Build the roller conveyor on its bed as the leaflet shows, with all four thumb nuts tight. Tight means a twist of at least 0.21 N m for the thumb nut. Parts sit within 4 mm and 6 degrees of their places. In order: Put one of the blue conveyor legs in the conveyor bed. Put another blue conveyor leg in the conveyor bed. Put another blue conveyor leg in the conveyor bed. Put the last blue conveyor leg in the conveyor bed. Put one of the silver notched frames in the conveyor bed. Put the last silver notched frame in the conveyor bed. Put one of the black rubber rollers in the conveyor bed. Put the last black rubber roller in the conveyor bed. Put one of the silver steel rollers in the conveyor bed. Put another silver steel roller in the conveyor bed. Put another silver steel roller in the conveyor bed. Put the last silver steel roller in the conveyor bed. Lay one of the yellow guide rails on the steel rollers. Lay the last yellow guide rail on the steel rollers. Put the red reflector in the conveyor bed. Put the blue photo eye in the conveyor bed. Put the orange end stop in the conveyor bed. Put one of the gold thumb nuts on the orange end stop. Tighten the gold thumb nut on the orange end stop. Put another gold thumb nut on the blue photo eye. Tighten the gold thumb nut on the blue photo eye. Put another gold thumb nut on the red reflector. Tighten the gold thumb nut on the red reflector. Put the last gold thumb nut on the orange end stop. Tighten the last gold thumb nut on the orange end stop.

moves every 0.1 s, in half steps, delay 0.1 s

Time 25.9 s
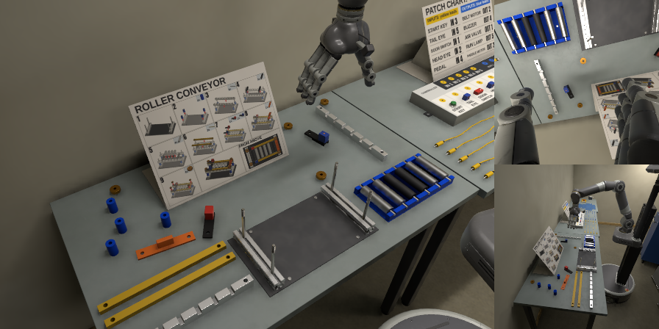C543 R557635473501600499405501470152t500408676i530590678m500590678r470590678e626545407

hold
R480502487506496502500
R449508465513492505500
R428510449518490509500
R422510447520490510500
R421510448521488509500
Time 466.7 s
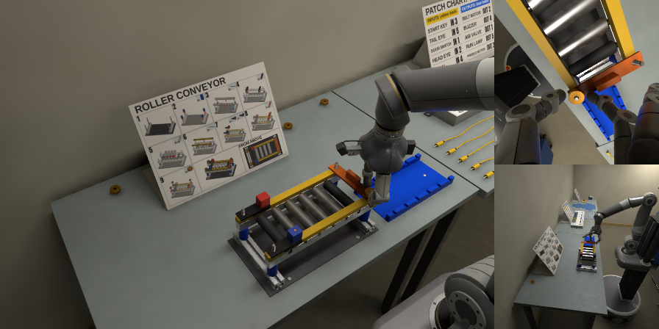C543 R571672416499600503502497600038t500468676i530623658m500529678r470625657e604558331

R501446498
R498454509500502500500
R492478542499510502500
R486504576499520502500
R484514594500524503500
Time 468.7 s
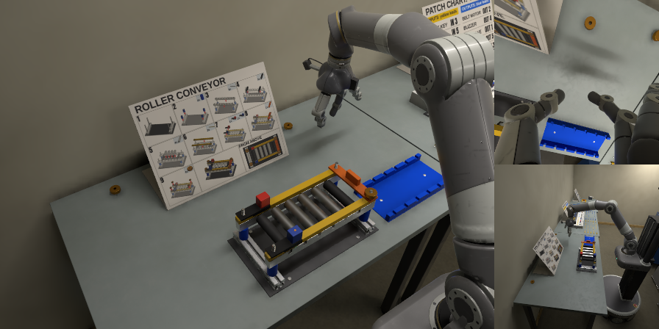C543 R555674497495600507566498575042t500466676i530623658m500531678r470625657e579585399

R457534558508514503500
R457534558506514505500
R459536559505516504500
R460538558505514504500
R462534549506510502500
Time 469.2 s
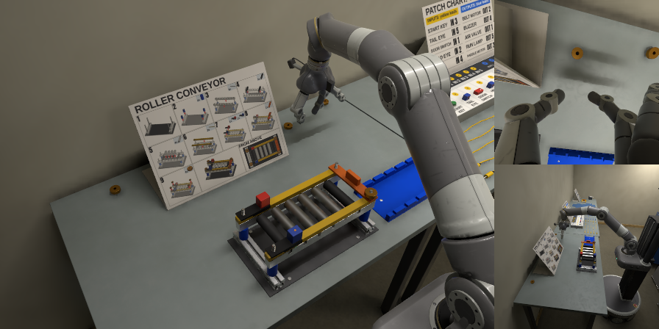C543 R544684513494599511577497564042t500466676i530623658m500531678r470625657e572603412

R466530540504506501500
R468528538503504502500
R472528536503504502500
R486518522
hold
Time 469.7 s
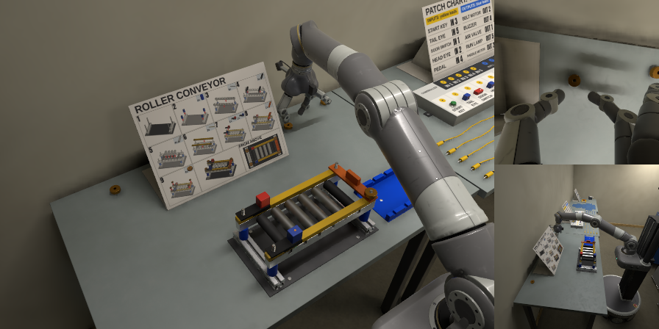C543 R535692524494599513580497560042t500466676i530623658m500531678r470625657e568621420

hold
hold
R493512505
R490520510
R490526510497500500500
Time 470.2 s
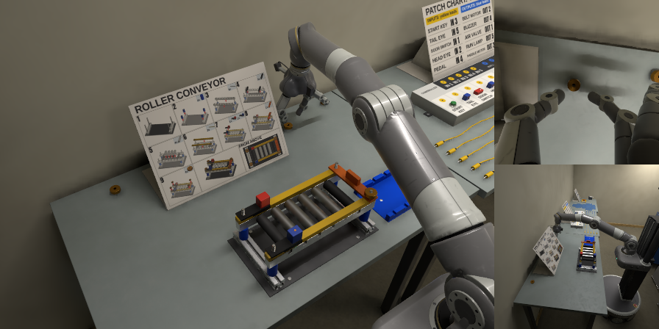C543 R534693524493599514580497560042t500466676i530623658m500531678r470625657e568624421

R490522510
R492522507
R496524502
R500524500
R501522498
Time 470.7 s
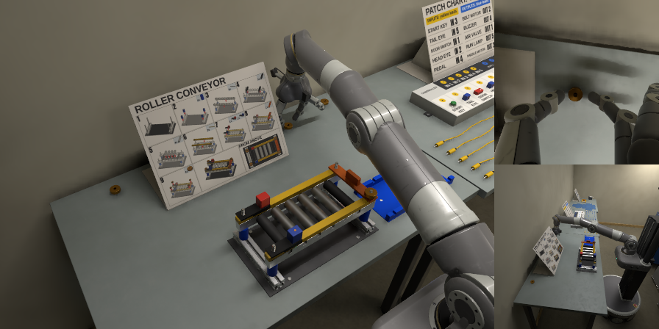C543 R532700526493599513580498560042t500466676i530623658m500531678r470625657e568632423

R501514498
hold
hold
hold
R499504502t500504500m500496500
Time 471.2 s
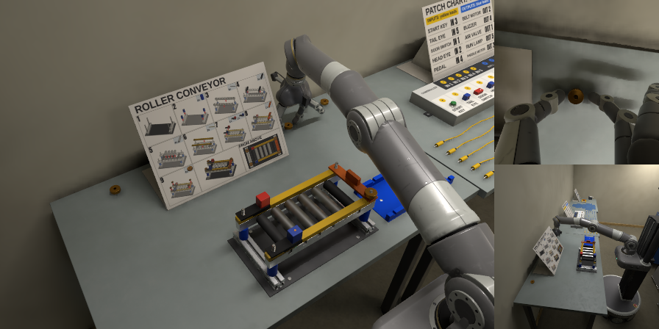C543 R533702526493599513580498560042t500466676i530623658m500531678r470625657e568631423

Rm500495500
Rt500504500m500495500
R502504501t500504500m500495500
Rt500504500m500495500
Rt500504500m500495500
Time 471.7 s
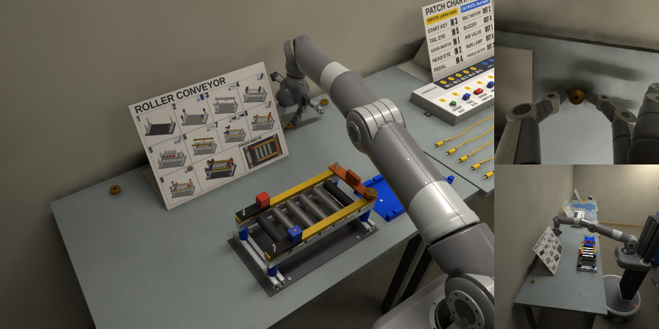C543 R532702526493599513580498560031t500471676i530623658m500524678r470625657e568631423

Rt500504500m500495500
Rt500504500m500499500
Rt500501500i500501499m500497499
Rt500504499i500499501m500491497r500496503
Rt500508498i500495504m500486495r500493506
Rt500509497i500491507m500485495r500493506
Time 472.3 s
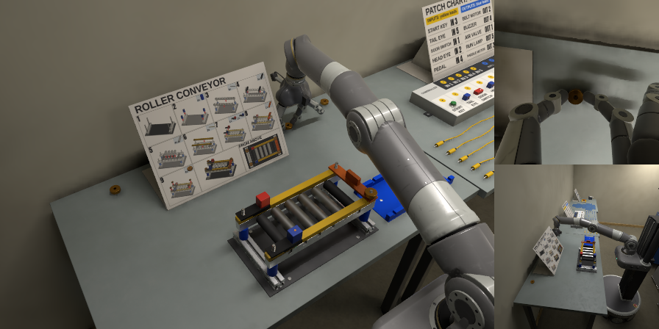C543 R532702526493599513580498560025t500472676i530621660m500520678r470621660e568631423

Rt500510497i500492507r500492506
Ri500492506r500492506
R504494501i500492506r500492506
R507486498i500495504r500492505
R507478498r500492505
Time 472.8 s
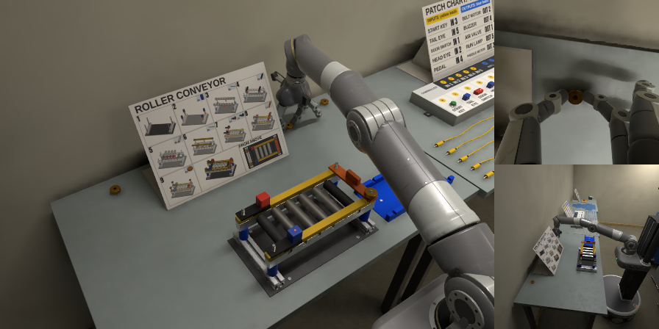C543 R533701526493599513580498560024t500473676i530608670m500520678r470609669e568629423

R507476498r500492505
R508476499i500501499r500492505
R508476496
hold
R501496498
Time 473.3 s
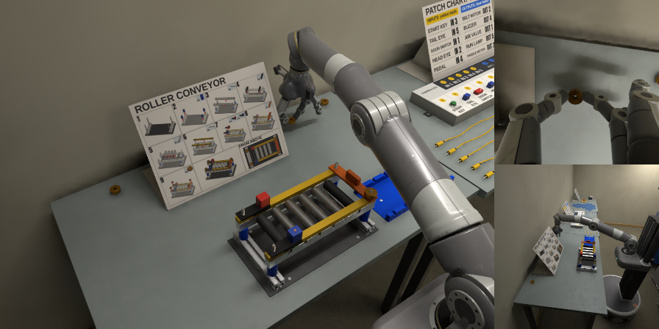C543 R535695525493599513580498560024t500473676i530604673m500520678r470599675e569625422

hold
hold
R512476481
R524456460
R529440447
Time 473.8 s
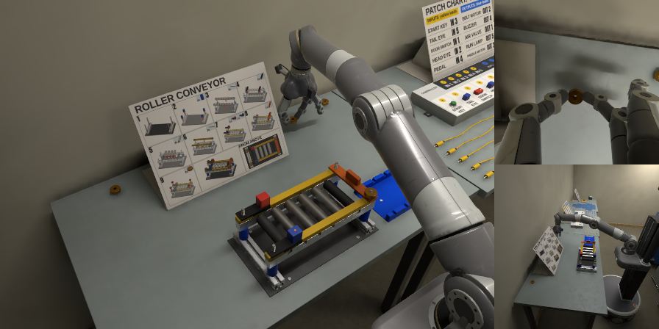C543 R537691521493599513580498560024t500473676i530603673m500520678r470599675e570614417

R530442445
R534444438498496499500
R538444423498490499500
R537444417498486499500
R537444417498484499500
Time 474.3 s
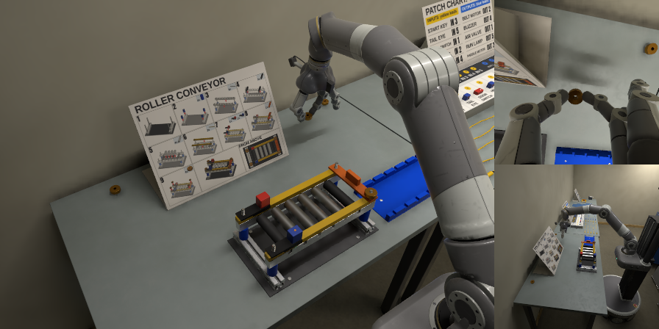C543 R547675502492599514576497565024t500473676i530603673m500520678r470599675e576586399

R536444419498484499500
R539442418498484499500
R520454419497468498500
R495470422497442498500
R477484426496428499500
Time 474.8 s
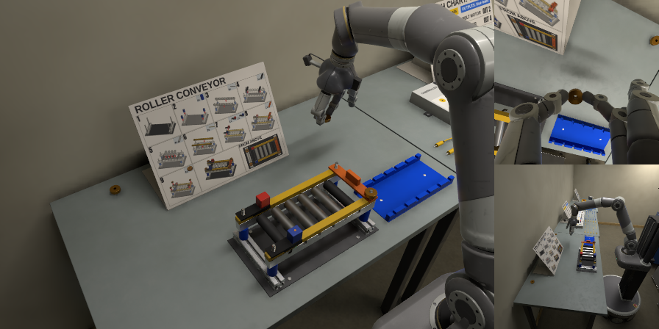C543 R553663479489599511553496585024t500473676i530603673m500520678r470599675e585570379

R474486426496424499500
R474484429498424499500
R470484431498424499500
R469484430497424500500
R470484428497426500500
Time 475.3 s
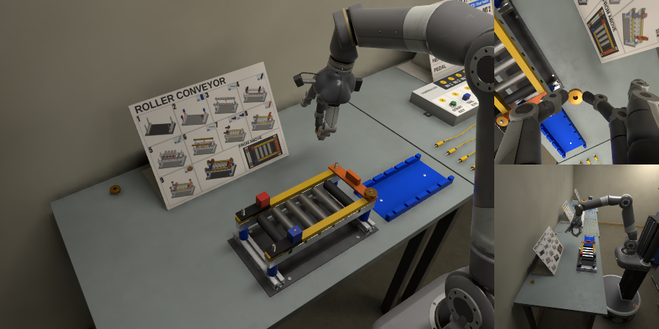C543 R545659458485599501482496598024t500473676i530603673m500520678r470599675e590565368

R470482428498426499500
R470484428498424499500
R471488427497424498500
R473486428498426499500
R472488432497428500500
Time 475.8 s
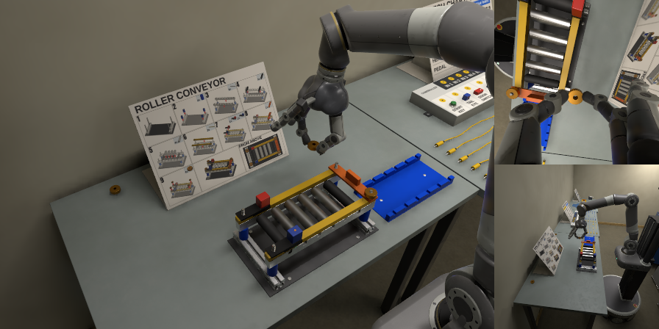C543 R537655437489599491421497562024t500473676i530603673m500520678r470599675e591561359

R471494437497428500500
R471500439498428499500
R470500438498430499500
R469500435498430499500
R470500438498430499500
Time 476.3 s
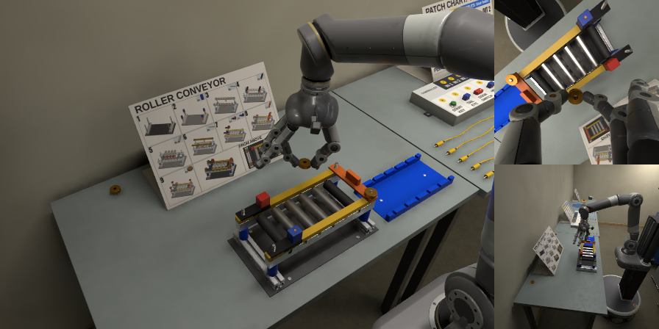C543 R530654419498599486400498497024t500473676i530603673m500520678r470599675e591560354

R473500438498430499500
R473500438498428499500
R473500438500428500500
R471500439500430500500
R474500439498430499500
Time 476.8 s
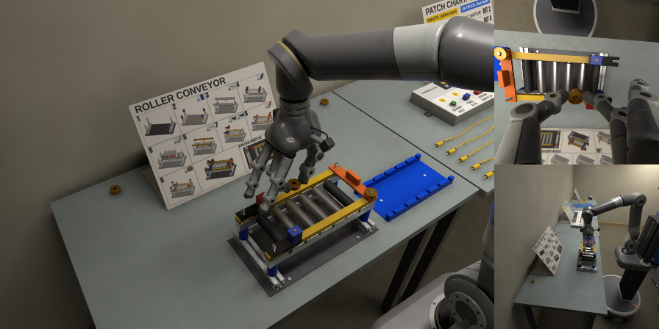C543 R523654402508599488425498434024t500473676i530603673m500520678r470599675e590560349

R474500439498430499500
R475504445500432500500
R477508451500436500500
R479510458497438500500
R479508458497438500500
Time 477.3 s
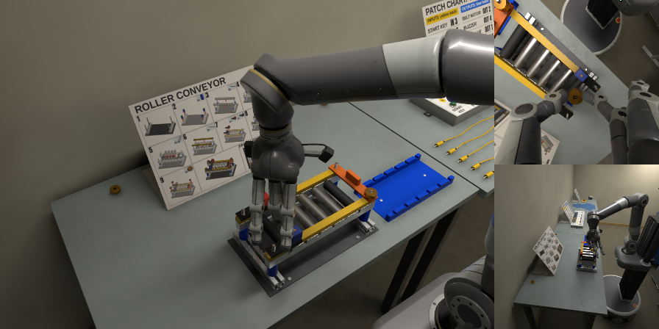C543 R517656388514599495481498402024t500473676i530603673m500520678r470599675e590559345

R478508457500438500500
R479510456500436500500
R478510457500436500500
R479508458499438502500
R485510470499454502500
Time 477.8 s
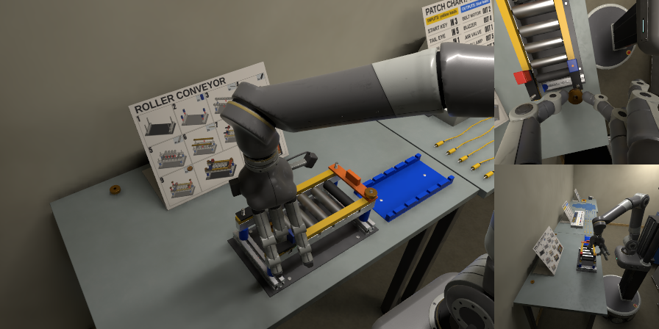C543 R511659376515599504541498409024t500473676i530603673m500520678r470599675e589559343

R497514490500476500500
R502520501500486500500
R502520501499490502500
R501512498500494500500
R500504500500498500500
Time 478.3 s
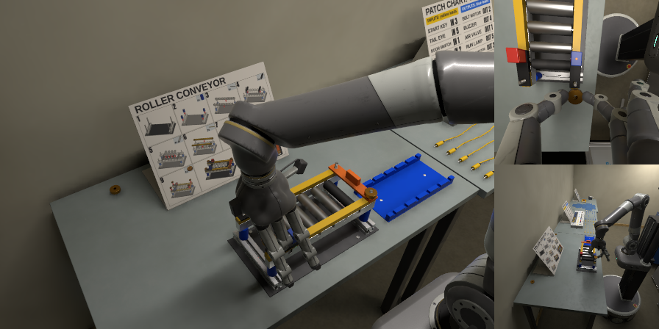C543 R510663375514599506555498417024t500473676i530603673m500520678r470599675e588559344

hold
R500500500
hold
R503502502
R506504505
R508506506
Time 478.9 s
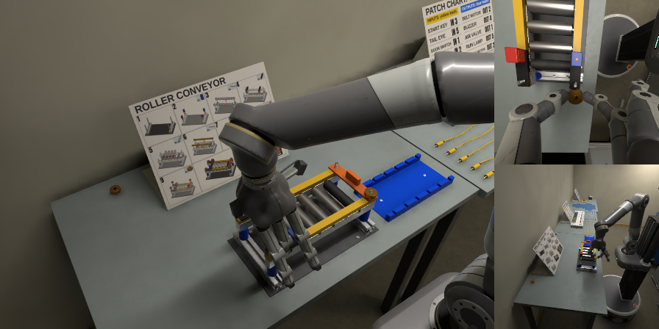C543 R511664376514599506555497417024t500473676i530603673m500520678r470599675e588559344

R508506506
R509504507
R511504506
R508506503
R502506501
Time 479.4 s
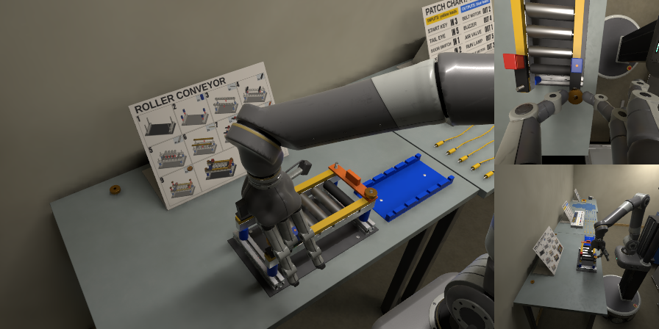C543 R513666377514599506555497417024t500473676i530603673m500520678r470599675e589559343

R500506500
R500506500
R500504500
hold
hold
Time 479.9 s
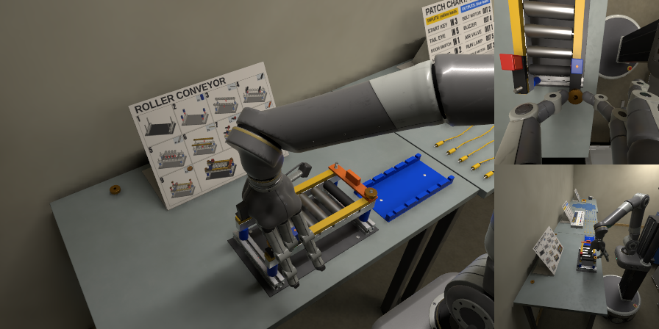C543 R513667377514599506555497417024t500473676i530603673m500520678r470599675e589559344

R500502500
R502504501
R502506501
R500506500
R500506500
R500506500t500510497m500487496
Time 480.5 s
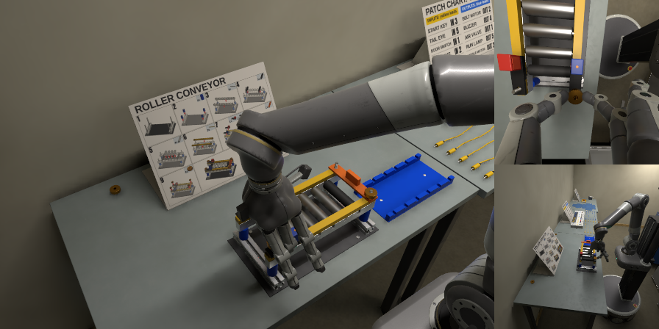C543 R513669377514599506555497417024t500473676i530603673m500520678r470599675e588559344

R501508498
R501508498
R500508500
R500508500
hold
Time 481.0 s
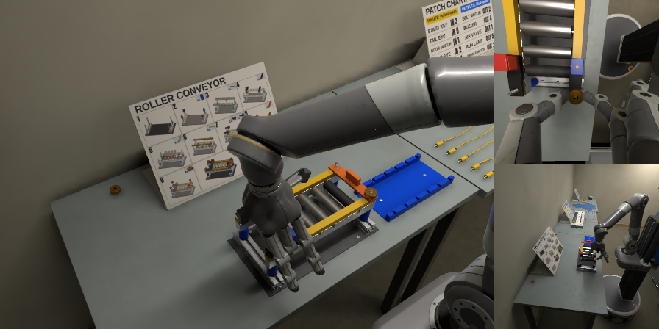C543 R513671377514599506555497417024t500474675i530603673m500521678r470599675e587559345

R500502500
R500500500
hold
R500500500500502500500t500511496m500484494r500500499
R500500500500522500500t500513495m500481493
R500500500500542500500r500499500
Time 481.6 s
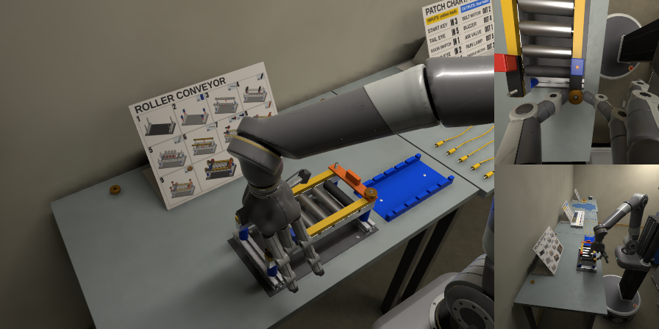C543 R513671377514599505549498413023t500474675i530603673m500521678r470598675e587560346

R500500500500550500500r500496501
R500500500500552500500
R500500500500550500500
R500500500500550500500
R500500500500550500500
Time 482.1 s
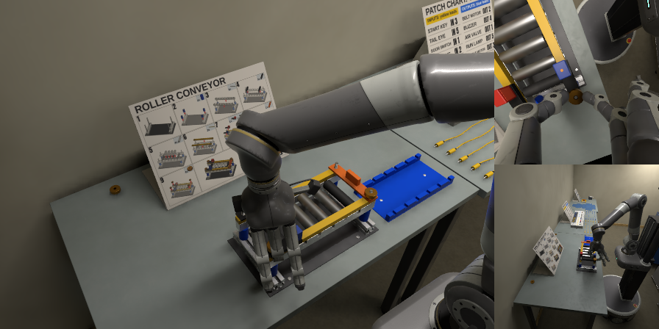C543 R513671377515599498502498400023t500474675i530603673m500521678r470594676e586560347

R498500499500550500500
R498500499500550500500
R500500500500548500500
R500500500500530500500
hold
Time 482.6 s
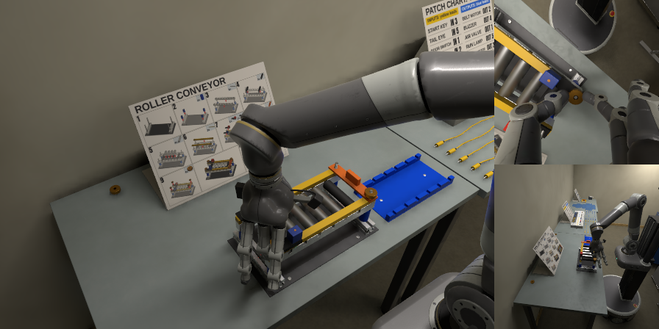C543 R513671376513599492461498408023t500474675i530603673m500521678r470594676e586560348

hold
R498500499t500510497i500503498m500485495
R498500496t500503499i500501499m500495498
R497500495t500499500i500501500m500501500
R496502492500500503500t500498500m500502500
R494502485t500498500m500504500
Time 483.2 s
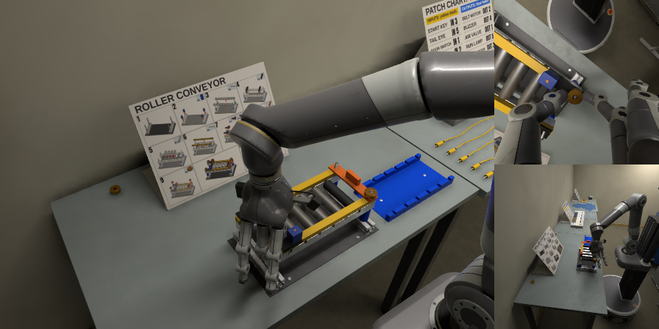C543 R512671376512599492461498408028t500471676i530602674m500521678r470594676e586560347

R493500479502500504500t500498499i500501500m500505500
R490500477501500506500t500490499i500511493m500514500r500514493
R491500475501500506500t500482499i500515489m500521500r500517491
R490502474501498506500t500475498i500511492m500526500r500521488
R490502474501498506500t500468497i500508493m500527500r500514491
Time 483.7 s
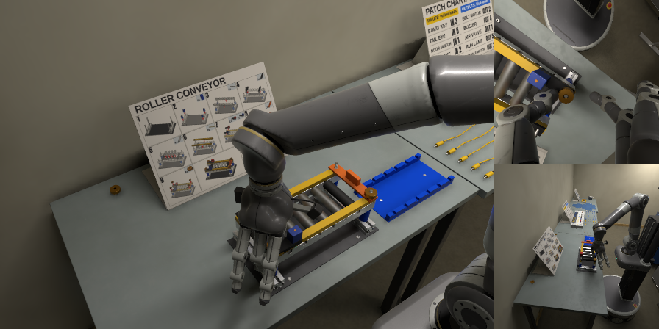C543 R510671371508600494461498408072t500447676i530616665m500543679r470611667e588559344

R492500478502500504500t500466496i500508493m500527500r500512491
R495500481503500505500t500471498i500507494m500527499r500508493
R495500481502500507500t500478500m500527499r500506495
R492500481501500506500t500491503m500522499
R491500483501500506500t500499504i500501499
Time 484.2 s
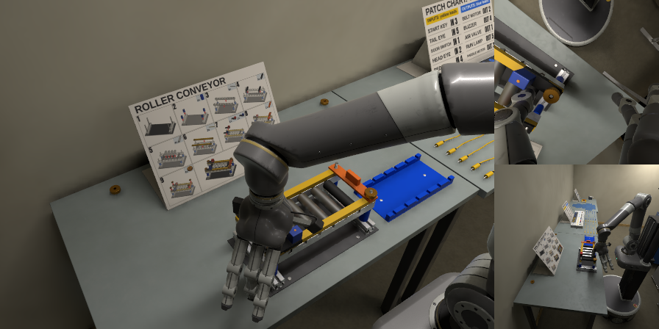C543 R508671365503600496461498408152t500408674i530624658m500586678r470624657e590559340

R492500484t500501502i500501499
R497498490500500503500t500499500
hold
hold
R508500486
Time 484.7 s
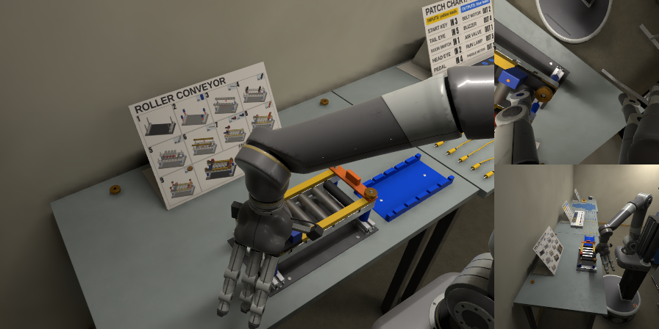C543 R507671363501600496461497408152t500408676i530624657m500591678r470624657e591559339

R515500474t500499500
R513500470
R505500471
R498500473t500502501
R494500472
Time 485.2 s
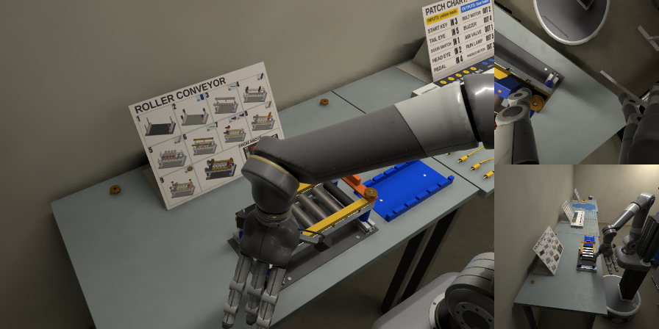C543 R509671356501600497460497408152t500404674i530625657m500591678r470624657e594558335

R488500473500498500500t500505502
R482500478t500506503
R475500483t500506503
R471500492t500505503
R470500499t500504502
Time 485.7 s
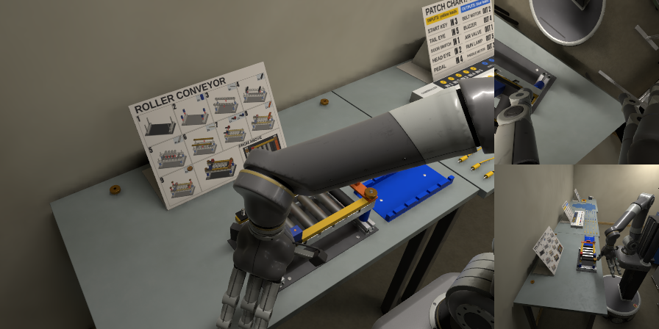C543 R506671350502600497458498409152t500408676i530625657m500591678r470624657e592558337

R467502507
R469502514
R478500518t500497498
R484500523t500496498
R489500527t500494497
